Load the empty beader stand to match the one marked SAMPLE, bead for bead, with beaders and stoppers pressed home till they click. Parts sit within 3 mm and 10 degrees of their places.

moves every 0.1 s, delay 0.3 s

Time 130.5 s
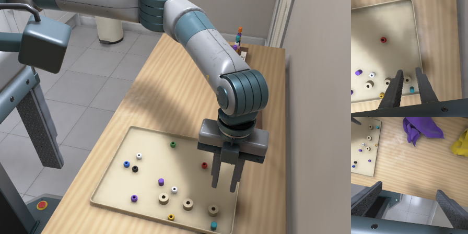C543 R461574295499600500481500402128e403533238 L528649352499600500596501471029e492574431

L497502492
hold
L499499501499500500500
hold
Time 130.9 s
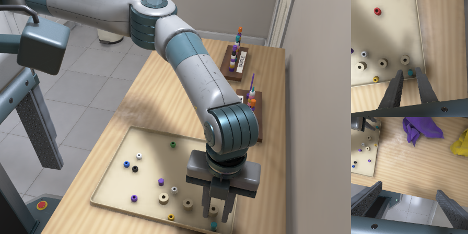C543 R461574294499600500481500402128e404533238 L523653339500600501596501471029e489577417

hold
L499505502
L500511503
L500518503
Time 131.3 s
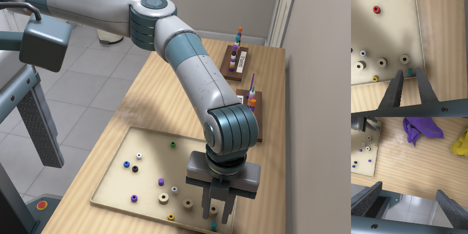C543 R461574295499600500481500402128e404533238 L523654339500600500596500471029e488577416

L500519502
L499516502
L499510501
hold
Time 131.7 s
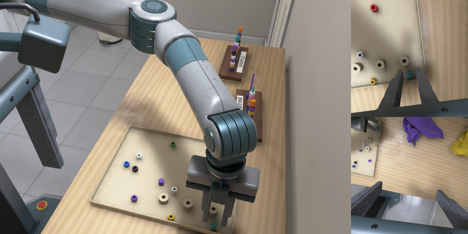C543 R461574295499600500481500402128e404533238 L523658339500600500596500471029e488579416

hold
hold
L498499502500500500470
hold
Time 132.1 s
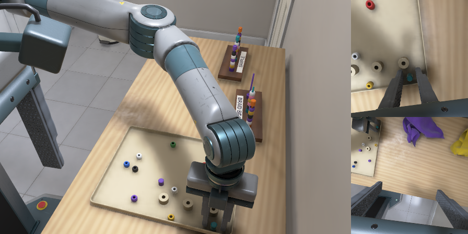C543 R461574295499600500481500402128e404533238 L523662339500600500596500471029e488582416

hold
L499499501
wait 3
L499489501
L500479502
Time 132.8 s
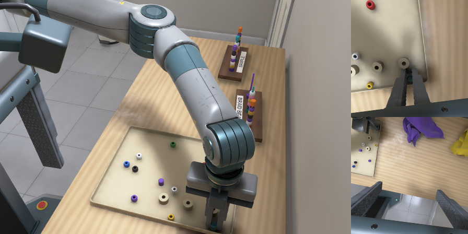C543 R461574295499600500481500402128e404533238 L523662339500600500596500471013e488582416

L505468514
L510466530
L515468547
L518472556
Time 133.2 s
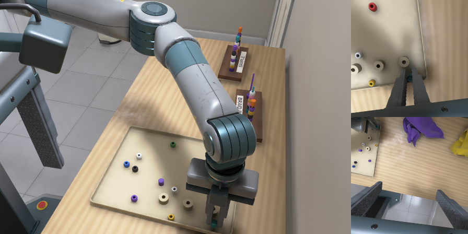C543 R461574295499600500481500402128e404533238 L523658339500600500596500471013e488580416

L519475560
L519475560
L519475560
L519475560
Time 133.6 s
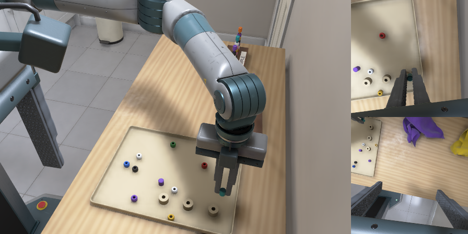C543 R461574295499600500481500402128e404533238 L529647355500600500596500471013e492574430

L519475560
L520476560
L520476560
L520477561
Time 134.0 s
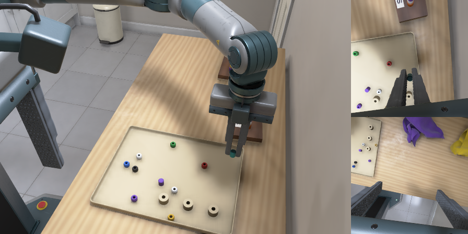C543 R461574295499600500481500402128e403533238 L537638376500600500596500471013e494569448

L520482561
L521487562
L523492563
L524495564
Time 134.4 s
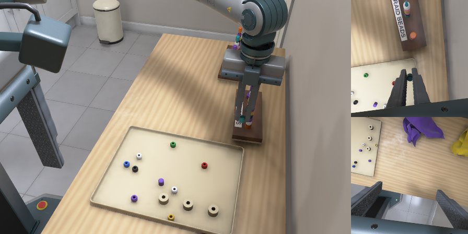C543 R461574295499600500481500402128e403533238 L544631397500600500596500471013e493565463

L523497564
L520497560
L514497544
L508498526
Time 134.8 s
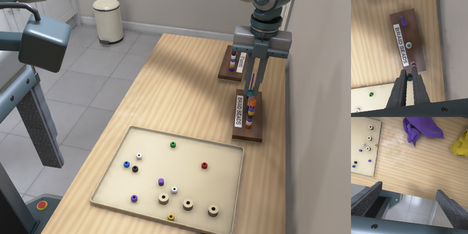C543 R461574295499600500481500402128e403533238 L553628419499600500596501471013e491563475

L503498510
hold
hold
hold
